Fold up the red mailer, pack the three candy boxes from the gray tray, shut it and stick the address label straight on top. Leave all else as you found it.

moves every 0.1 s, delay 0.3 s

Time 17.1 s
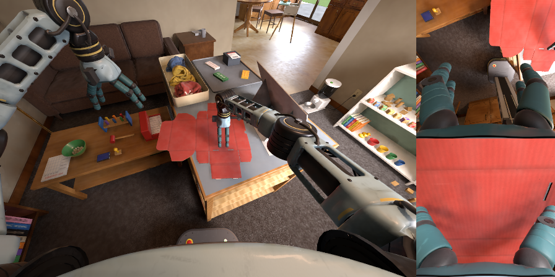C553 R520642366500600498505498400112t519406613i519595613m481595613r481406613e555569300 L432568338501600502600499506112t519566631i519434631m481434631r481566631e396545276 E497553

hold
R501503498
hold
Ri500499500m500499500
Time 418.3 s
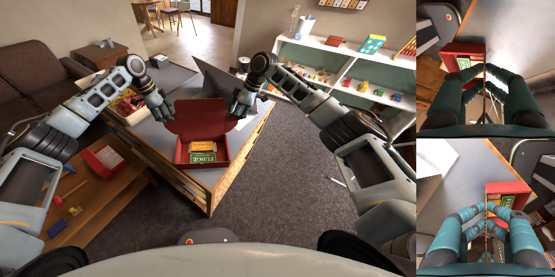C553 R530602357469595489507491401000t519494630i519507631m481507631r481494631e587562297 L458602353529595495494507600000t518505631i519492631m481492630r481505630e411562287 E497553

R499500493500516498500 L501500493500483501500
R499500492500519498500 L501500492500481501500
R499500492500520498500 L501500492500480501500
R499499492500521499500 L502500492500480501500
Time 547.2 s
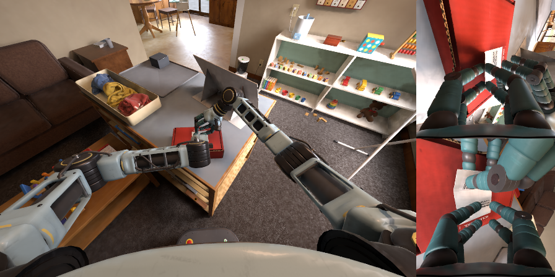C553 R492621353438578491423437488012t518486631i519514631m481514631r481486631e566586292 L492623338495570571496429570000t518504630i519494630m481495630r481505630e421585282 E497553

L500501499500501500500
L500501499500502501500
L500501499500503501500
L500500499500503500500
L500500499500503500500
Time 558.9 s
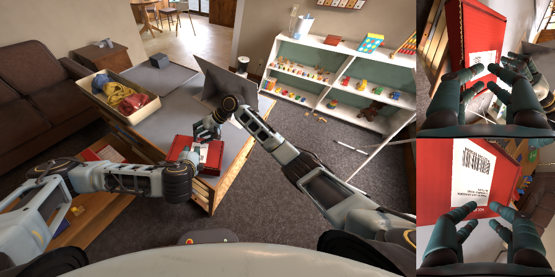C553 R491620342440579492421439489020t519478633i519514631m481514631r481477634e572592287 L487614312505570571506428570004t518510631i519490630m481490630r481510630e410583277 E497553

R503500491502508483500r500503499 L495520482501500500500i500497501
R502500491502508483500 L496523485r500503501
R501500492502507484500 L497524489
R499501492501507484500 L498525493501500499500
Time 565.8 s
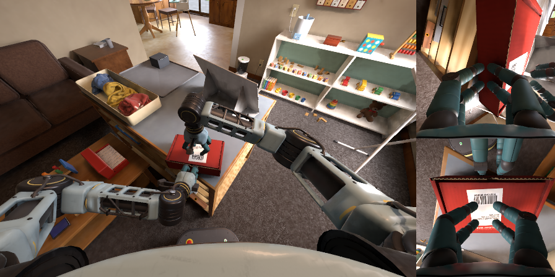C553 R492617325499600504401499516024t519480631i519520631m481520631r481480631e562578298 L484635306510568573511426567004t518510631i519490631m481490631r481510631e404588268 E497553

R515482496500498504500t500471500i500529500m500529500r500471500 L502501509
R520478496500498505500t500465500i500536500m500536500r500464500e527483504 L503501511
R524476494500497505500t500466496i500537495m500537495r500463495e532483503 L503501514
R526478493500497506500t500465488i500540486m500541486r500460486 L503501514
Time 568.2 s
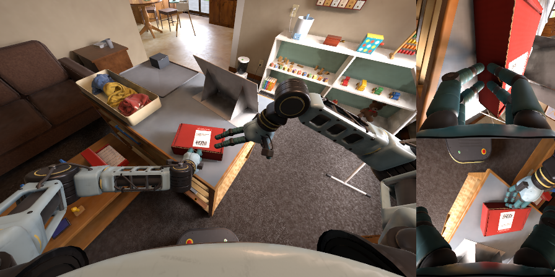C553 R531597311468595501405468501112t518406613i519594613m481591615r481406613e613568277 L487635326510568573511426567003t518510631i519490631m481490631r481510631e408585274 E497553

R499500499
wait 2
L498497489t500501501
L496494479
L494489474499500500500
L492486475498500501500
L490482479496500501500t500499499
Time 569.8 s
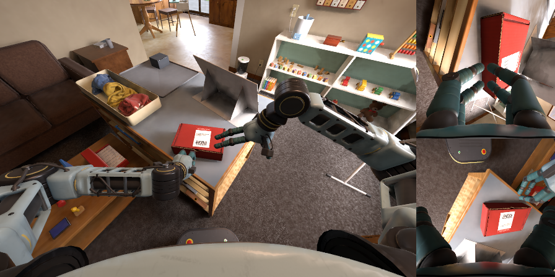C553 R531596311468595501405468501112t518406613i519594613m481591615r481406613e613568277 L482622314510573568512432572003t518510631i519490631m481490631r481511631e400580272 E497553

L495498500499500500500t500507500i500493500m500493500r500506500
L489495500497500501500t500519500i500482500m500482500r500518500
L480490500494500501500t500529500i500471500m500471500r500529500
L473487500492500501500t500535500i500464500m500464500r500536500
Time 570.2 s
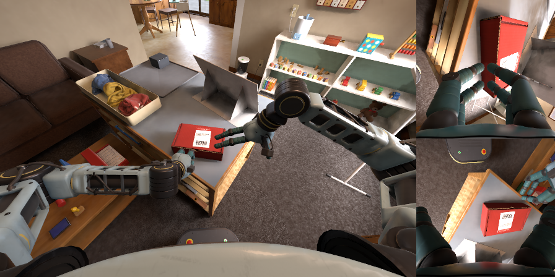C553 R531596311468595501405468501112t518406613i519594613m481591615r481406613e613568277 L481621314509574567512433573004t518510631i519490631m481490631r481511631e400579272 E497553

L469485500491500501500t500537500i500461500m500461500r500539500
L468484501491500502500t500534495i500461494m500461494r500540493
L468484501491500502500t500536486i500459485m500459485r500541484
L468484501491500502500t500532482i500465481m500465481r500534481
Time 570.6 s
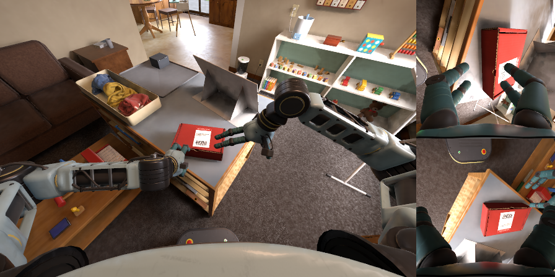C553 R531596311468595501405468501112t518406613i519594613m481591615r481406613e613568277 L474617314509578562513438577070t518545632i519458632m481458632r481542632e395575269 E497553

L468485501490500502500
L469485500490500502500
L473487500492499502500
L478490500494499501500t500501499
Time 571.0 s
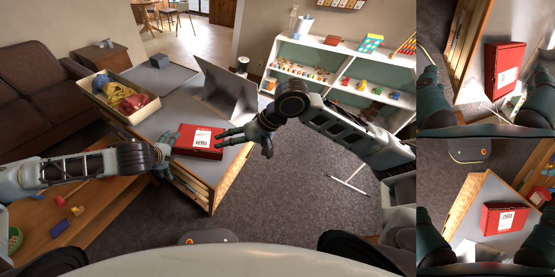C553 R531596311468595501405468501112t518406613i519594613m481591615r481406613e613568277 L464612314507584553514446583112t518589617i519413619m481413619r481587618e388567263 E497553

L487494500
L494497500498500500500
hold
hold
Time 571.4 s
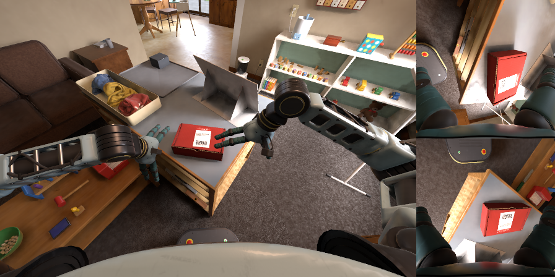C553 R531596311468595501405468501112t518406613i519594613m481591615r481406613e613568277 L455608314506589545514454588112t518594613i519406613m481406613r481593614e383561258 E497553

hold
L500501498
hold
hold
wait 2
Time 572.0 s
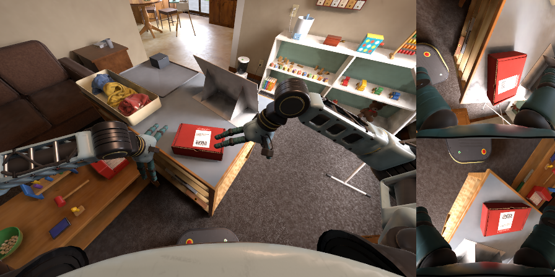C553 R531596311468595501405468501112t518406613i519594613m481591615r481406613e613568277 L454607314506589544514455588112t518594613i519406613m481406613r481593614e382560257 E497553

hold
hold
hold
hold
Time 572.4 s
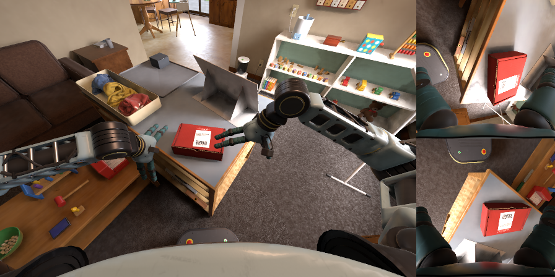C553 R531596311468595501405468501112t518406613i519594613m481591615r481406613e613568277 L454607314506589544514455588112t518594613i519406613m481406613r481593614e382560256 E497553

hold
hold
hold
hold
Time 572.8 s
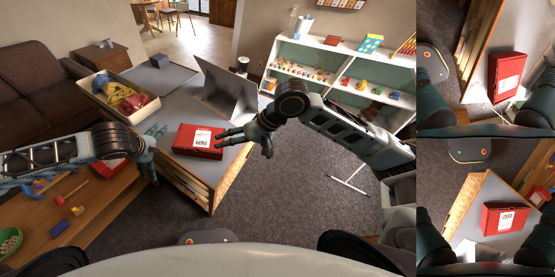C553 R531596311468595501405468501112t518406613i519594613m481591615r481406613e613568277 L454607314506589544514455588112t518594613i519406613m481406613r481593614e382560256 E497553

done
